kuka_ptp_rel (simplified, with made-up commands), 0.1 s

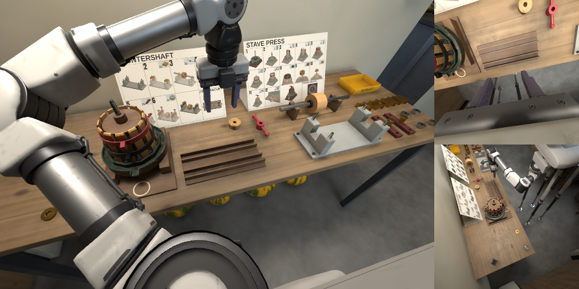R joints -42 112 69 110 62 100 -75, 627 -137 1113, 0 0 -100, 0 -100 0, 61. Torso joints 630. Base. Camera 245 -20 1417, 63 -17 -76, -26 -96 0

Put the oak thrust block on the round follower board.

PTP_REL {A1 2.64, A2 -1.17, A3 3.31, A4 -2.24, A5 2.45, A6 -1.59, A7 0.83}
GRIP(74.3)
